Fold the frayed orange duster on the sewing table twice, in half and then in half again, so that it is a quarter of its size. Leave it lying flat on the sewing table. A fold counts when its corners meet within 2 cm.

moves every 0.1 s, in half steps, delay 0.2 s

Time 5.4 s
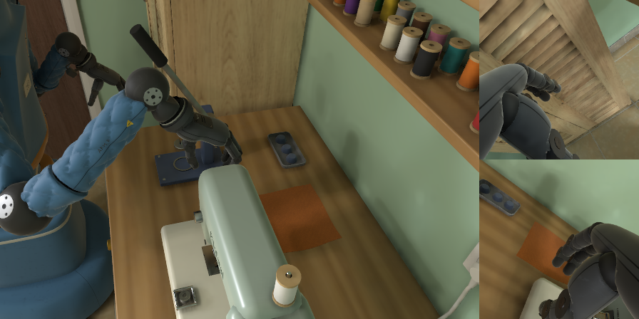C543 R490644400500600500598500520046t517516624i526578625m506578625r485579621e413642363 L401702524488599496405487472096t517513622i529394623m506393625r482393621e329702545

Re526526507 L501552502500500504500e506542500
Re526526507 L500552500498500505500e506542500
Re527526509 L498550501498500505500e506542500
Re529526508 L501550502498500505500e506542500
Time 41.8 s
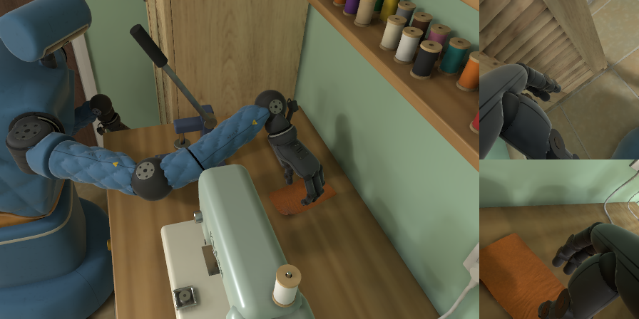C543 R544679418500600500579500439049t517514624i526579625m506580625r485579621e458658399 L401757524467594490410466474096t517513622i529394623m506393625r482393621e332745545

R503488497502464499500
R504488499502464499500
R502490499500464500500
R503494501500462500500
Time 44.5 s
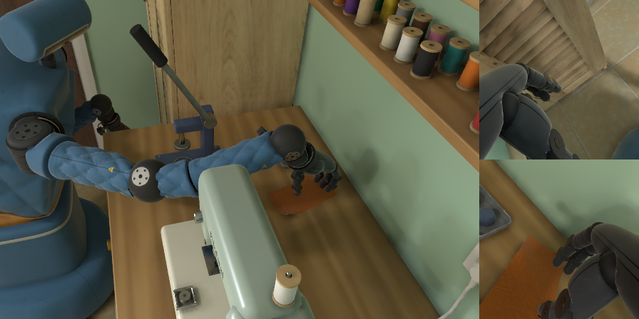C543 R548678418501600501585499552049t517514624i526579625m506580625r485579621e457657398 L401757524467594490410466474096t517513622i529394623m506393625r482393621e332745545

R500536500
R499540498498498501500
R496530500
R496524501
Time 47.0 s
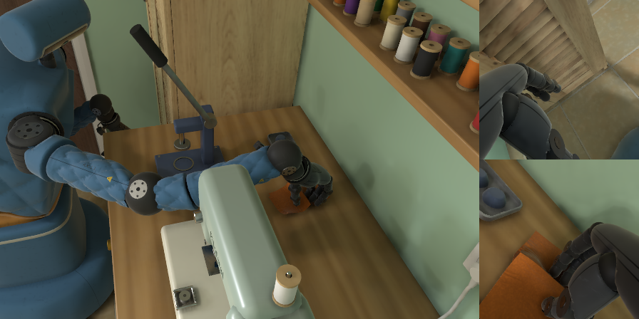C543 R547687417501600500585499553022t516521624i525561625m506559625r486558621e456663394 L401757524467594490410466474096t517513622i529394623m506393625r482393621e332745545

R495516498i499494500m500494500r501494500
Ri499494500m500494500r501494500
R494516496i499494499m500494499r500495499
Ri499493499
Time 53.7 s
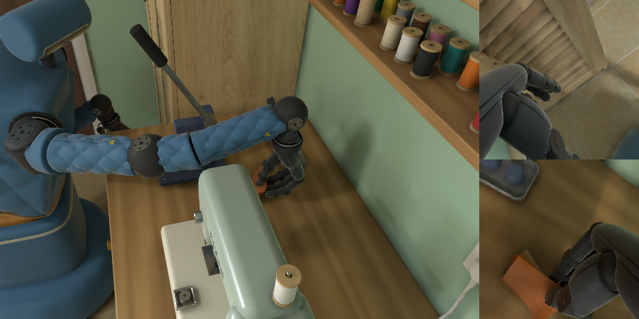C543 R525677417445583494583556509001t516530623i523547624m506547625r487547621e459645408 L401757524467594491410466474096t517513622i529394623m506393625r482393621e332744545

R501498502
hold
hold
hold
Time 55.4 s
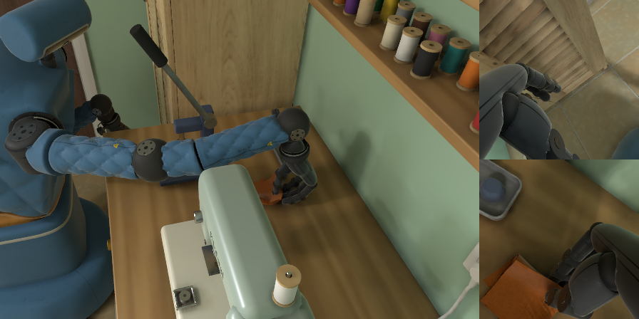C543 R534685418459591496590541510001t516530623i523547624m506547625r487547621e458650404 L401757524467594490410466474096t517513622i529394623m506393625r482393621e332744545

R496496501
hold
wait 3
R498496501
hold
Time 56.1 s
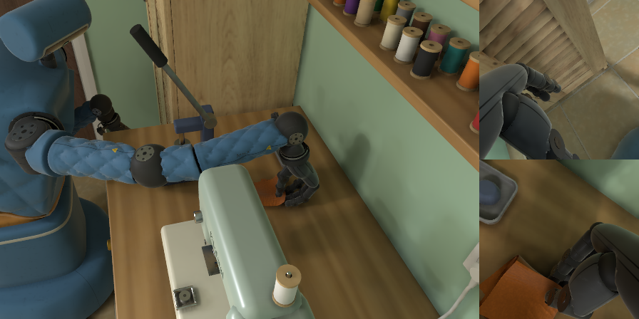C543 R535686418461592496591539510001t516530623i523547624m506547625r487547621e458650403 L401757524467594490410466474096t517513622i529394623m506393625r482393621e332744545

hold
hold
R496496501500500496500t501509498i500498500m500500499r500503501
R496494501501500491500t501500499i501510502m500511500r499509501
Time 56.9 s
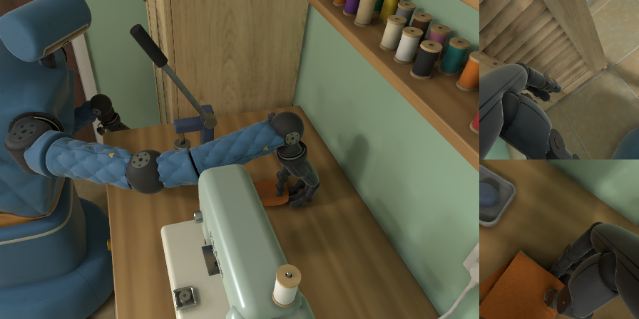C543 R537686418468595496594532511026t517524623i525566625m506567625r486569623e456652398 L401757524467594490410466474096t517513622i529394623m506393625r482393621e332744545

R504496500502500489500i501507500r500502499
R505496502502500489500
R508496504500500489500i500504499
R511494502500500489500
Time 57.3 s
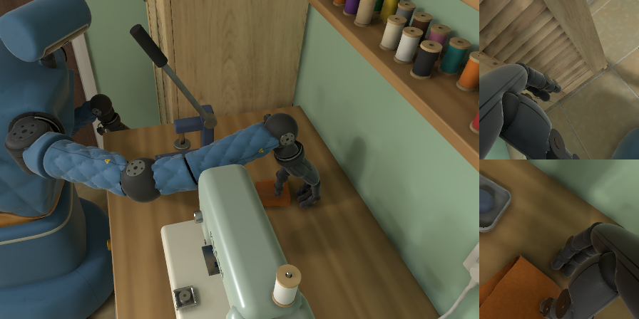C543 R538685418476597498596524511042t517518624i526576625m506576625r485576621e455653394 L401757524467594490410466474096t517513622i529394623m506393625r482393621e332744545

R512494504500500489500i500499500e501498502
R512496504501500491500
R514494503502500493500
R514496503502500493500i500499500
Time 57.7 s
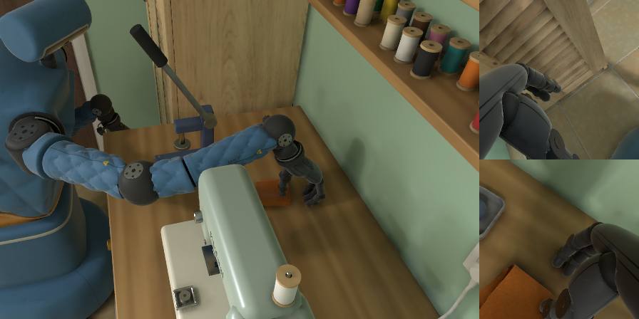C543 R542685419484599498598517511042t517518624i526577625m506576625r485576621e454653393 L401758524467594491410466473096t517513622i529394623m506393625r482393621e332745545

R511496502i500499500
R510496503
R505494502
hold
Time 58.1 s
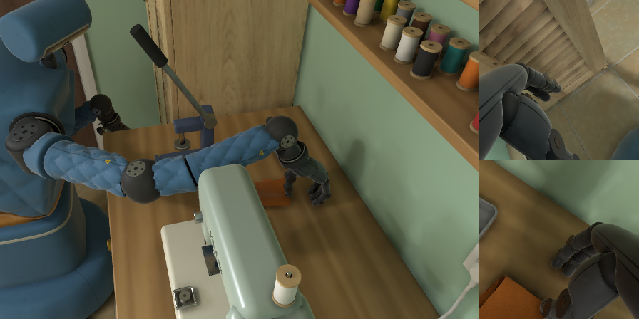C543 R545685419486599499598514511042t517518624i526576625m506576625r485576621e456653395 L401757524467594491410466474096t517513622i529394623m506393625r482393621e332745545

hold
hold
R494480502
R489466506
R471466515498500501500
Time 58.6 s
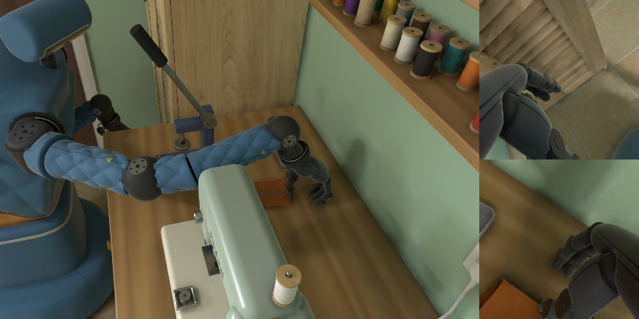C543 R546685419486599499598514511042t517518624i526576625m506576625r485576621e456652396 L401757524467594490410466474096t517513622i529394623m506393625r482393621e332745545

R454474519499500503500
R443484524
R440494527501500502500
R441500526
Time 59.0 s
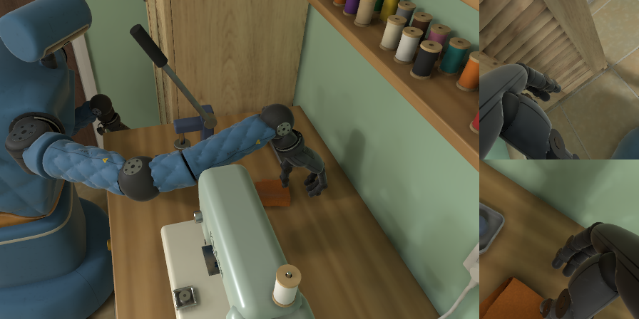C543 R539679422486599498598514511042t517518624i526576625m506576625r485576621e452651390 L401757524467594490410466474096t517513622i529394623m506393625r482393621e332745545

R449502523e485502476
R469502514
R487498505
hold
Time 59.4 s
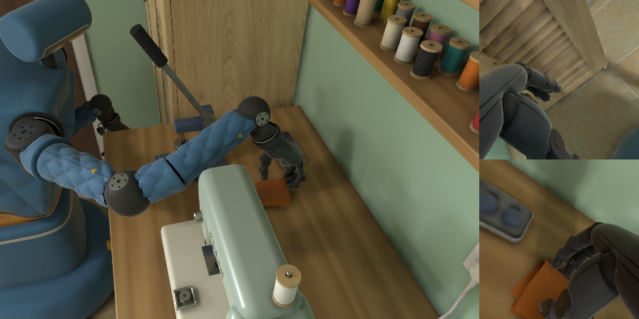C543 R528679427485599498598515511042t517518624i526576625m506576625r485576621e448652384 L401757524467594490410466474096t517513622i529394623m506393625r482393621e332745545

hold
hold
hold
R501494502
hold
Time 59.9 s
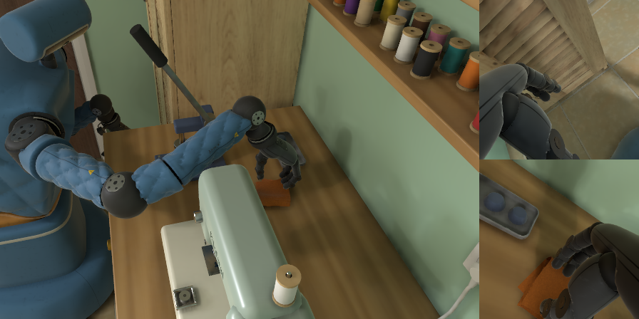C543 R527680427485599498598515511042t517518624i526576625m506576625r485576621e448652383 L401757524467594490410466474096t517513622i529394623m506393625r482393621e332745545

hold
hold
R499504503
R501512502498502501500
R505512502498504501500
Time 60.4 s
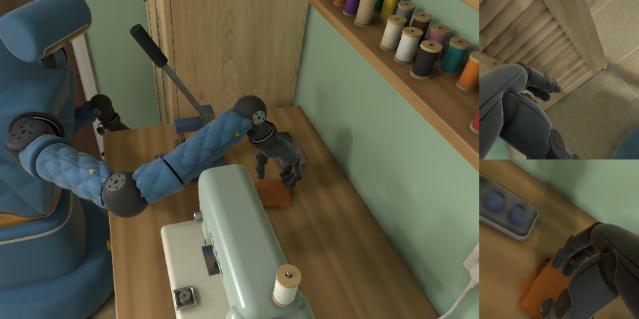C543 R528680427485599498598515511042t517518624i526576625m506576625r485576621e449652384 L401757524467594490410466474096t517513622i529394623m506393625r482393621e332745545

R506506504500508500500
R506504504500510500500
R508502504500510500500
R508502505500512500500
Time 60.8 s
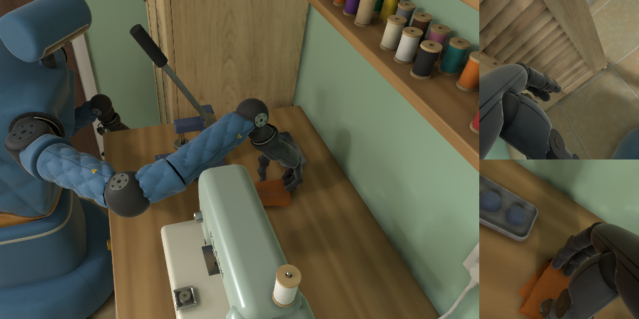C543 R529682428484599499599516506042t517518624i526576625m506576625r485576621e450653385 L401757524467594491410466474096t517513622i529394623m506393625r482393621e332745545

R506502504500512500500
R503500503
hold
hold
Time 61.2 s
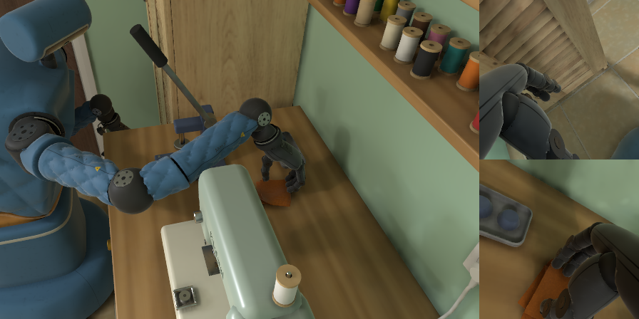C543 R531684429484599500599516499042t517518624i526576625m506576625r485576621e451653387 L401757524467594491410466474096t517513622i529394623m506393625r482393621e332745545

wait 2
R492498501503504490500t500495500i501505500m500505500r500505500
R487500500504508483500t500490500i501510500m500510500r499510500
R485500499506508481500
R486502503504508482500
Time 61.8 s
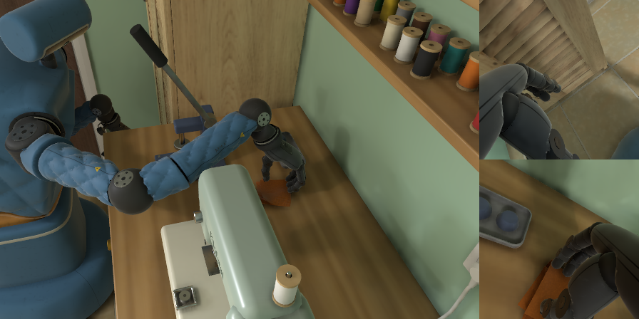C543 R531684429488599501599512497046t517516624i526578625m506579625r485579621e449654384 L401757524467594490410466474096t517513622i529394623m506393625r482393621e332745545

R488502502504508483500
R488502502505506485500
R487502500503506486500
R490502502501504487500
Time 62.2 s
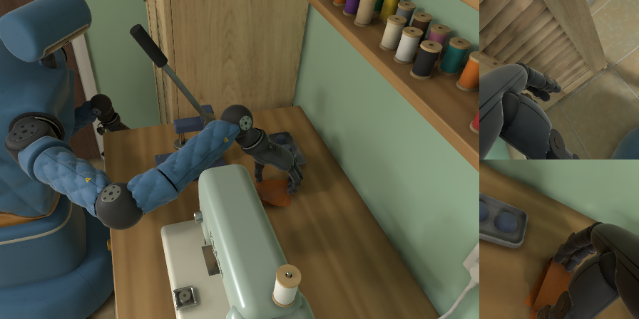C543 R529685429502600505600498491061t517508624i527585625m506586625r484586621e444657377 L401757524467594490410466474096t517513622i529394623m506393625r482393621e332745545

R494504502502504489500
R496504501502504493500
R497500503500502496500
R497502503
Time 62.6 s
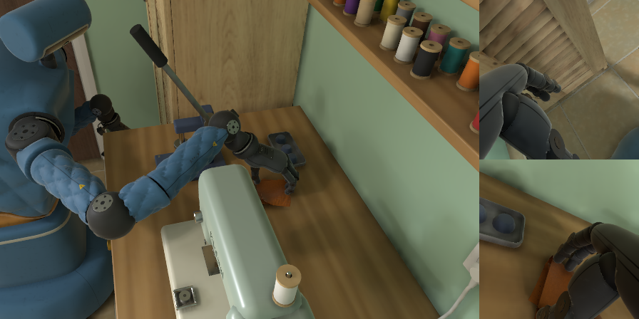C543 R528686429512599507599489487061t516508624i527586625m506586625r484586621e442658375 L401757524467594490410466474096t517513622i529394623m506393625r482393621e332745545

hold
Rt501500500
Rt501503500i500497500m500497500r500497500
R496504501499500503500t501505500i500498500m500499500r501494500
R496506501496502506500t501509500i500496500m500498499
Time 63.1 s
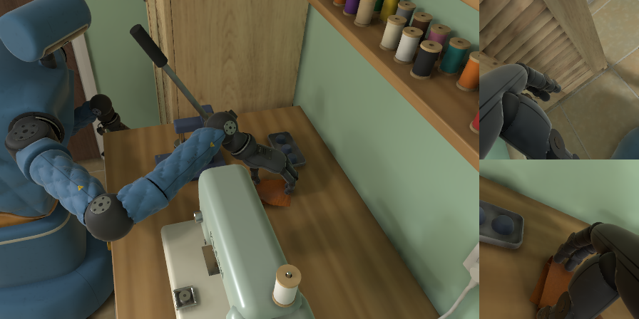C543 R528686429513599507598488487060t516508623i527585625m506585625r484585621e442658374 L401757524467594490410466474096t517513622i529394623m506393625r482393621e332745545

R497506503495502508500t501513499i500494500m500497499r500496500e512488515
R499506503496500508500r500497500
R500504500496500506500i500496500m500497500r500496500
R498502501495500504500t500503500i500497500m500497500r500495500
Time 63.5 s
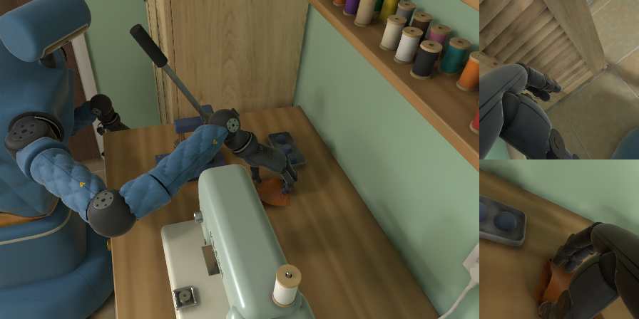C543 R527687429507600505599493486046t517519623i526579625m506582624r485579621e443657376 L401757524467594490410466474096t517513622i529394623m506393625r482393621e332744545

R499502503t500501501r500496500
R498502501498500501500t500500501m500498500r500497500
Rt500499501r500498500
Rm500498500r500498500
Rt500499500
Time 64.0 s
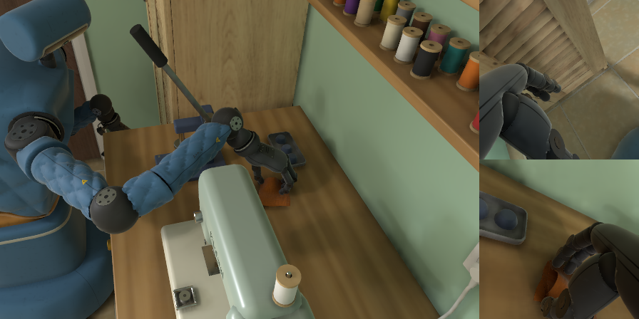C543 R527687429506600503599495486042t517520623i526578625m506579624r485573621e444656377 L401757524467594490410466474096t517513622i529394623m506393625r482393621e332744545

R500502500t500496500i500501500m500501500r500502500
R503502501499500498500t500492500i500505500m500505500r499508500
R504502500499498496500t500489500i501507500m500507500r499512500
R504502500500498496500t500489501r499510500
R503500501500498496500t500490501
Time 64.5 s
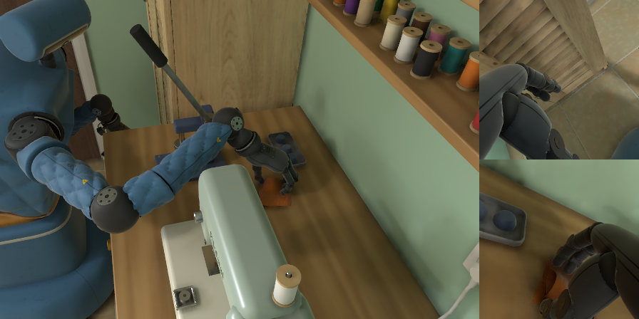C543 R528687429507600503599493487050t517516623i527582625m506582624r484580621e444656377 L401757524467594490410466474096t517513622i529394623m506393625r482393621e332744545

R500500500500498496500t500491500
R502502499500498494500t500492500i500501500
R502502499502498493500
R503502501
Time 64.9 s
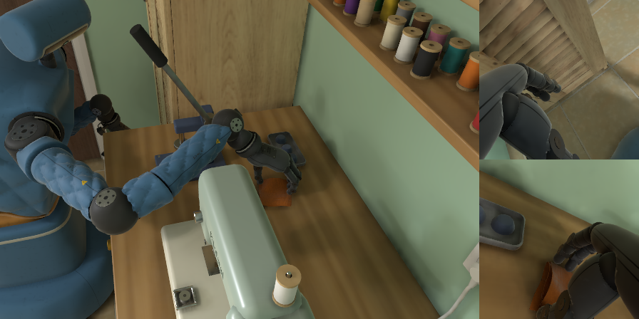C543 R530686429511599504599490488061t517508624i527585625m506585624r484585621e443657376 L401757524467594490410466474096t517513622i529394623m506393625r482393621e332744545

R501502502501498497500
hold
hold
R497490499t501499499
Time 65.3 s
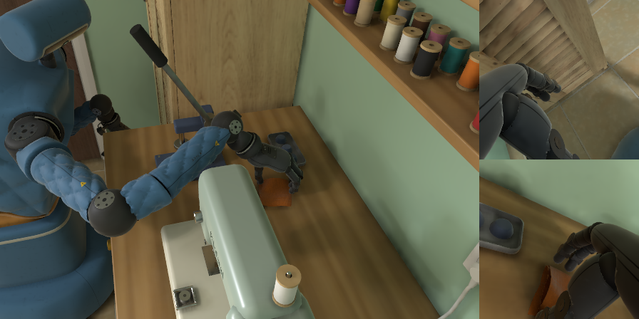C543 R530686429513599506599488489064t516505624i527585625m506585624r484585621e443657376 L401757524467594491410466474096t517513622i529394623m506393625r482393621e332744545

R497476499499498503500t501500499
R498468494495494510500t500502500
R495468491492490518500t500503500
R494474489493488522500
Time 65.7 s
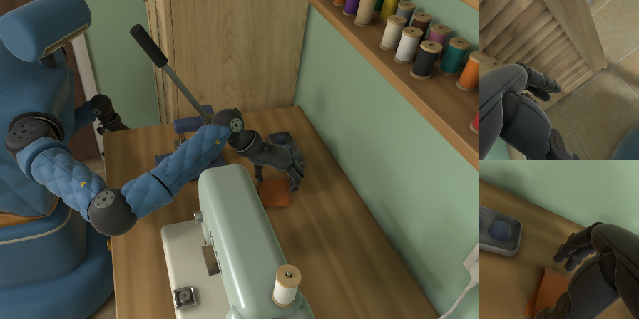C543 R530682428509599505599491491064t517505623i527585625m506585624r484585621e444656377 L401757524467594491410466473096t517513622i529394623m506393625r482393621e332744545

R494480489492490520500t500502500
R495486493496494512500
hold
hold
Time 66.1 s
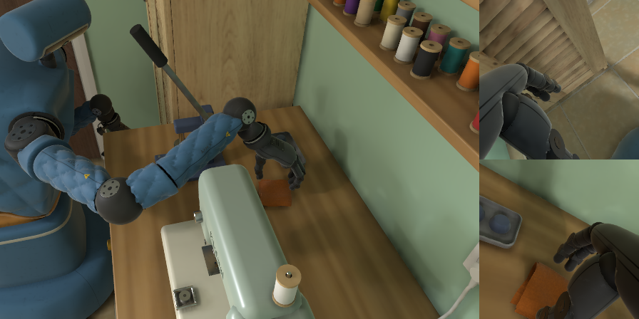C543 R529679426495600500600505499061t517508623i527585625m506585624r484585621e446653381 L401757524467594490410466474096t517513622i529394623m506393625r482393621e332744545

hold
R504498475498500490500
R507502450497500482500
R506508449499500479500
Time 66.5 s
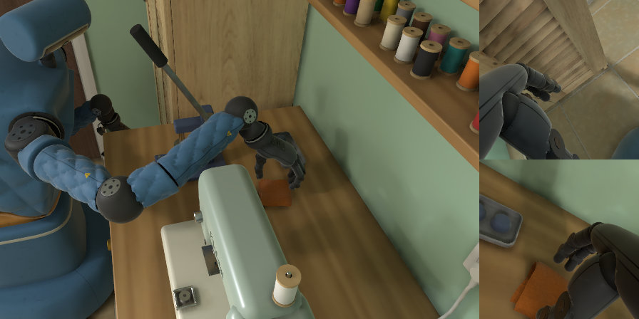C543 R530679424498600500600502499061t517508623i527585625m506585624r484585621e445653379 L401758524467594490410466474096t517513622i529394623m506393625r482393621e332744545

R504512460499500481500
R501512478500500489500
R498514494
R498514505
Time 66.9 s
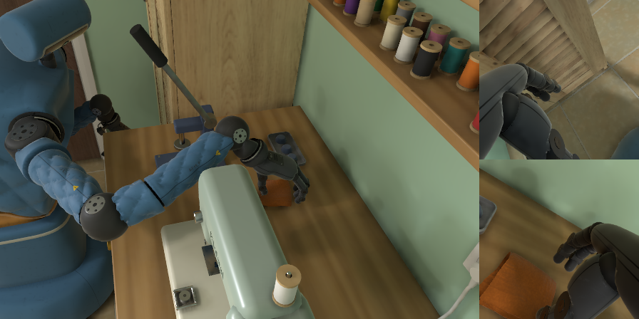C543 R531682415510599499599490499061t517508623i527585625m506585624r484585621e439657372 L401757524467594490410466473096t517513622i529394623m506393625r482393621e332744545

R498512507
R496510508
R496508508
R498506505
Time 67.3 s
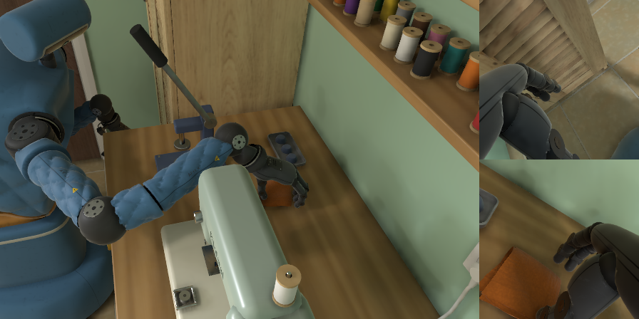C543 R531685416510599499599490499061t517508623i527585625m506585624r484585621e439658372 L401757524467594491410466474096t517513622i529394623m506393625r482393621e332744545

R499504503
hold
hold
R498480501t501495501i500505500m500506501r500505500
R496454501t501487500i501511500m500511500r499511500e502482506
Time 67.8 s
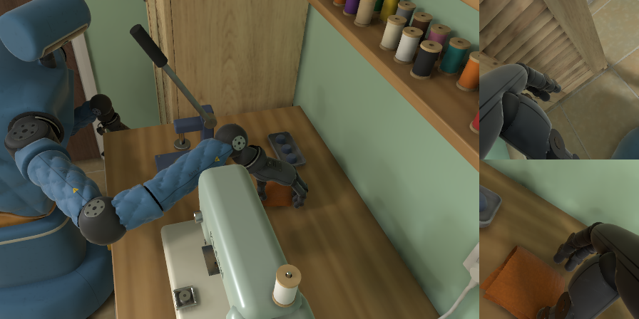C543 R531686416510599500599490499061t516508623i527585625m506585624r484585621e440659372 L401757524467594490410466474096t517513622i529394623m506393625r482393621e332744545

R487432500500498500500t500483499i501515500m500516500r499515500
R478424498501496502500t500484498i501515499m500517500r499514500
R466422495500496504500
R457420495498494507500t500496499i500505499r499506500
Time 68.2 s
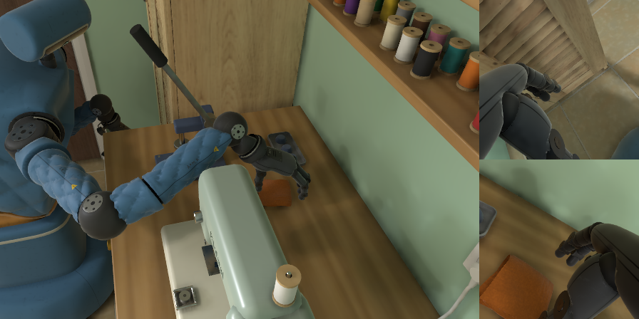C543 R529674416509600500600491500094t517491623i529602625m506601625r483601621e440654373 L401757524467594490410466474096t517513622i529394623m506393625r482393621e332744545

R454420496499492509500
R455424493499494509500
R457428495501494508500r500501500e498468507 Le504502499
R463436497500494506500
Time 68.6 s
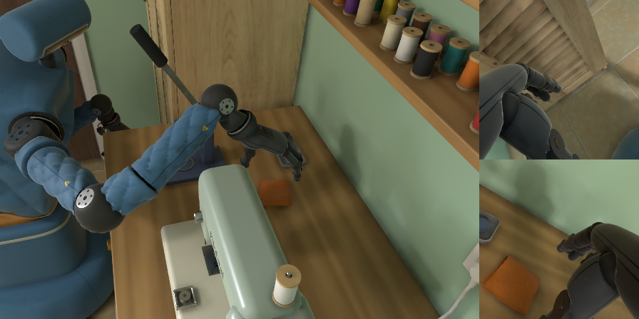C543 R520657414503600500600497505096t517487622i529605624m506607625r482607621e439649373 L401757524467594490410466474096t517513622i529394623m506393625r482393621e332744545

R476458498
hold
hold
hold
